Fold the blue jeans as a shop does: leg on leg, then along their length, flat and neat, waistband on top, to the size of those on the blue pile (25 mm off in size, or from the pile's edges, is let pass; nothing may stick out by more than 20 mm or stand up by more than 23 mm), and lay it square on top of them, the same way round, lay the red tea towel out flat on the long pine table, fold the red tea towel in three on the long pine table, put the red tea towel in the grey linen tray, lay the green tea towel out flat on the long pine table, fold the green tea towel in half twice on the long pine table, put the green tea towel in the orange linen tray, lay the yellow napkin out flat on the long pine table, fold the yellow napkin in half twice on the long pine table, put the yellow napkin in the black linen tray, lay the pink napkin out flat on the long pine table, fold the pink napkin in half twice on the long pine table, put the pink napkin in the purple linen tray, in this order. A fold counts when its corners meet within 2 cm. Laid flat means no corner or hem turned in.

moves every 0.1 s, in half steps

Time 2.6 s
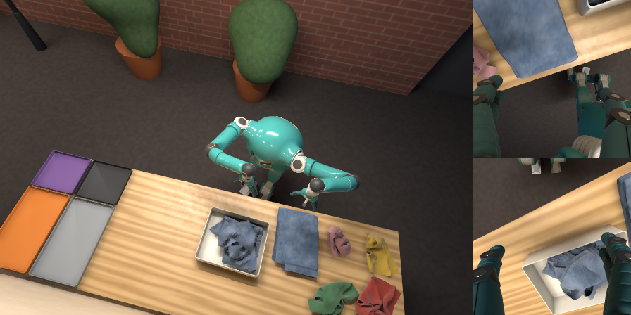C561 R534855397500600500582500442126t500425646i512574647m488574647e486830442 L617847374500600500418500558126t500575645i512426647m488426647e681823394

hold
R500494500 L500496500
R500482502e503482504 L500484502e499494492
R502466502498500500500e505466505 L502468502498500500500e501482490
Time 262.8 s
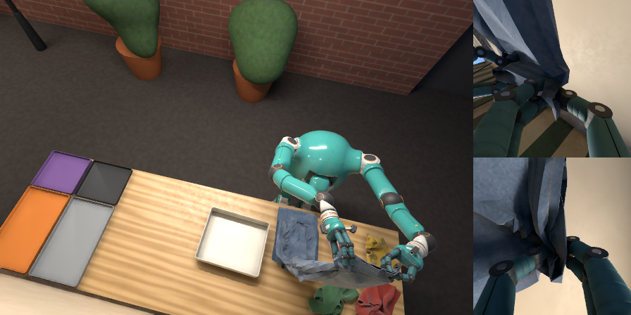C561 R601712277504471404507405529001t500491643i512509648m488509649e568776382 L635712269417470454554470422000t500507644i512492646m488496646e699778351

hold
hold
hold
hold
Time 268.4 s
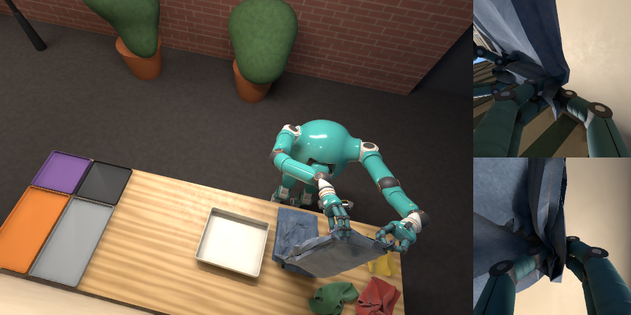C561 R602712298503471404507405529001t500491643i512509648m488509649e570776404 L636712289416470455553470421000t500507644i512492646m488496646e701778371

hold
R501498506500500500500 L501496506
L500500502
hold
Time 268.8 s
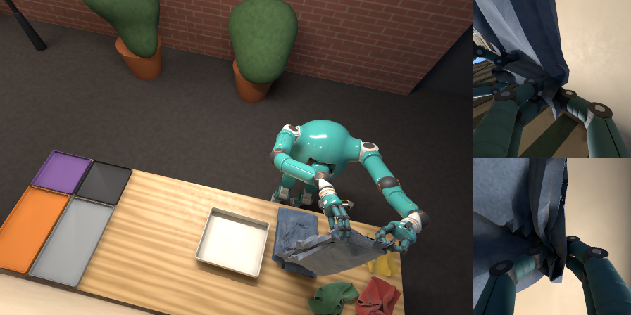C561 R602712298503471404507404529001t500491643i512509648m488509649e570776404 L636712290416470455553470421000t500507644i512492646m488496646e701778371

hold
hold
hold
hold
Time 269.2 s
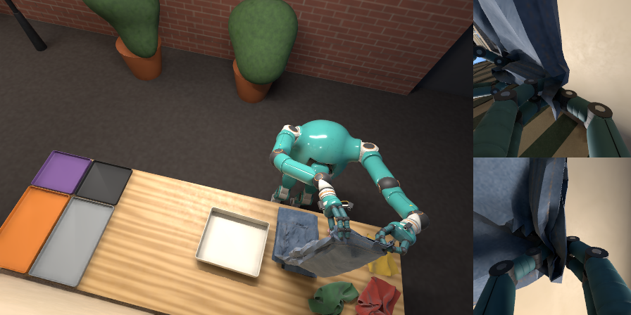C561 R602713298503472404507404529001t500491643i512509648m488509649e570776404 L636712289416470455553470421000t500507644i512492646m488496646e701778371

Lt500484491i500513494m500513493
Lt500503498i500496498m500495498
Lt500520502i500481501m500480501
Lt500525502i500477501m500478501
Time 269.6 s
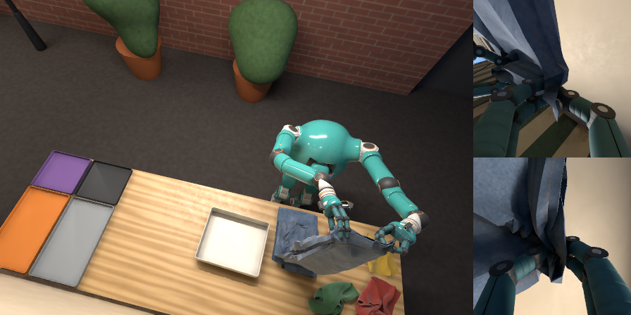C561 R602713298503472404507404529001t500491643i512509648m488509649e570776404 L636712289416470455554470421007t500512644i512487645m488490645e701778371

L500500502t500523502i500477501m500476501
Lt500511500i500489500m500487500
Lt500503500i500497500m500494500
hold
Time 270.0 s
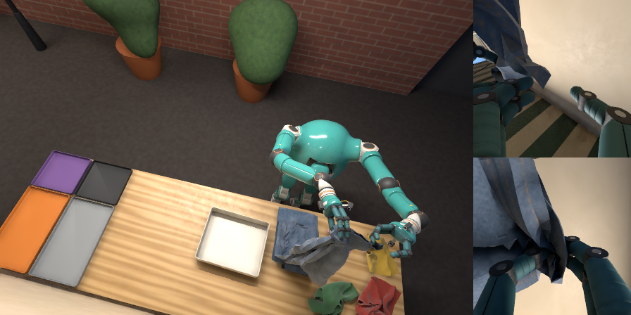C561 R602713298503472404507404528001t500491643i512509648m488509649e570776404 L636713289416470455554470421048t500533645i512467646m488469646e701779370

Lt500499500i500502500
hold
hold
hold
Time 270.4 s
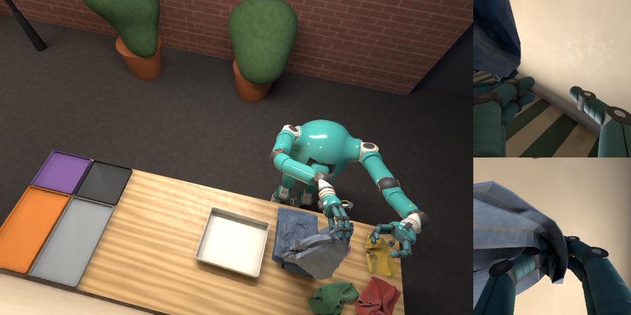C561 R602713298503472404507404529001t500491643i512509648m488509649e570776404 L636712289416470455554470421047t500533645i512469647m488469647e701779370

hold
hold
hold
hold
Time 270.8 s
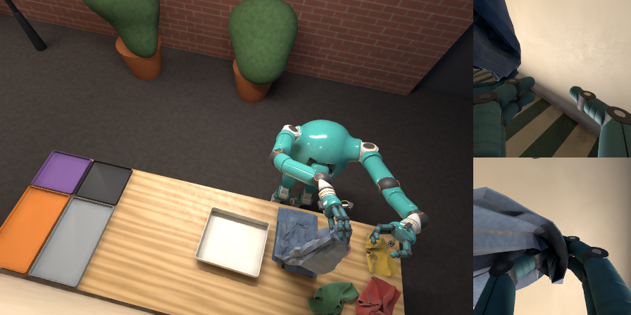C561 R602713298503472404507404529001t500491643i512509648m488509649e570776404 L636712289416470455554470421047t500533645i512469647m488469647e701779370

hold
hold
hold
hold
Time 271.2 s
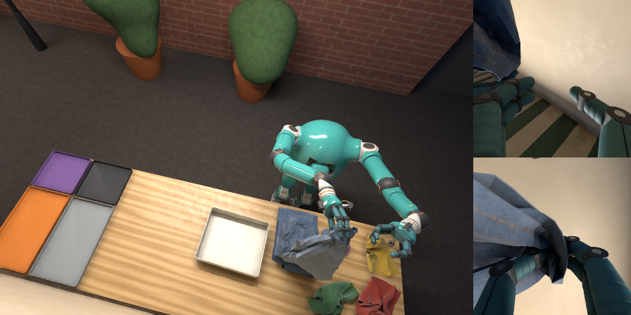C561 R602713298503472404507404529001t500491643i512509648m488509649e570776404 L636713289416470455554470421047t500533645i512469647m488469647e701779370

hold
hold
hold
hold
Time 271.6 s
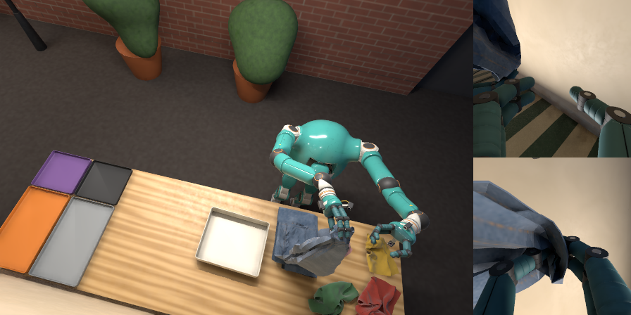C561 R602713298503472404507404529001t500491643i512509648m488509649e570776404 L636712289416470455554470421047t500533645i512469647m488469647e701779370

hold
hold
hold
hold
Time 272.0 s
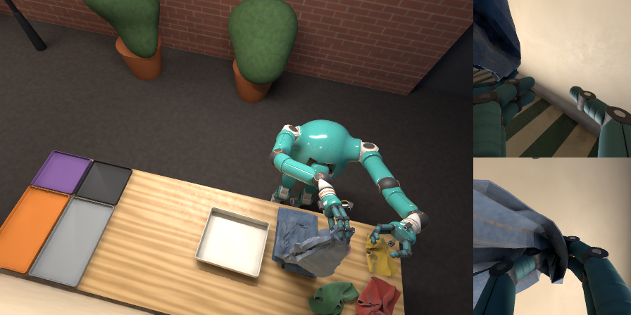C561 R602713298503472404507404529001t500491643i512509648m488509649e570776404 L636713289416470455554470421047t500533645i512469647m488469647e701779370

hold
hold
hold
hold
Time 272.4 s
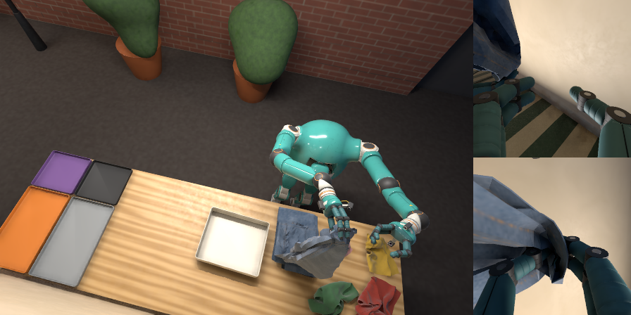C561 R602713298503472404507404529001t500491643i512509648m488509649e570776404 L636713289416470455554470421047t500533645i512469647m488469647e701779370

hold
hold
hold
hold
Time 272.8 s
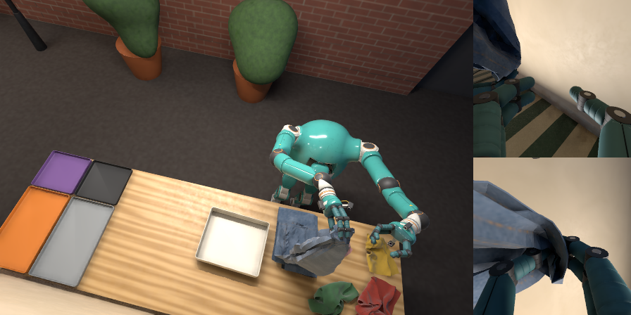C561 R602713298503472404507404529001t500491643i512509648m488509649e570776404 L636713289416470455554470421047t500533645i512469647m488469647e701779370

hold
hold
hold
hold
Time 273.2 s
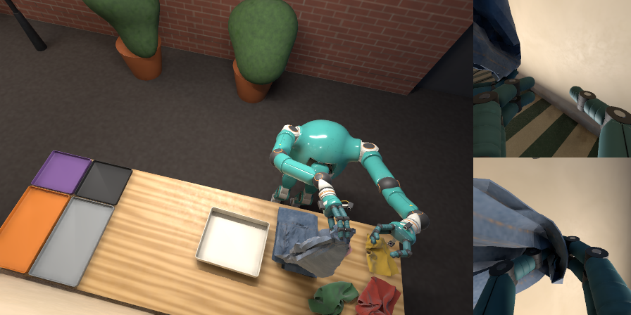C561 R602713298503472404507404529001t500491643i512509648m488509649e570776404 L636713289416470455554470421047t500533645i512469647m488469647e701779370

hold
hold
hold
hold
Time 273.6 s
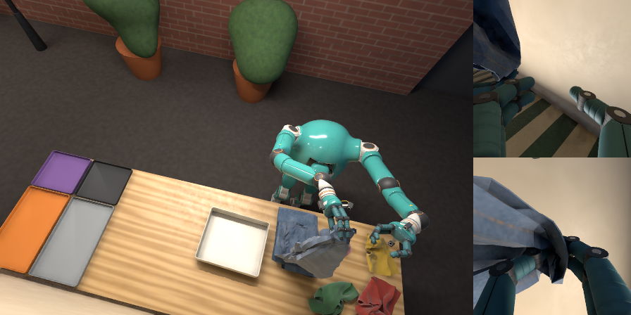C561 R602713298503472404507404529001t500491643i512509648m488509649e570776404 L636712289416470455554470421047t500533645i512469647m488469647e701779370

hold
hold
hold
hold
